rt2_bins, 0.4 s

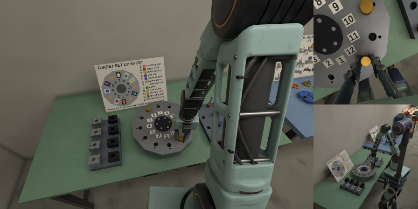R 349 28 73, 0 0 -100, -1 -100 0, 28. Base. Camera -3 138 724, 65 2 -76, 3 -100 0

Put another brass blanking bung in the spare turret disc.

0 128 128 129 128 128 128 181 128 128 128
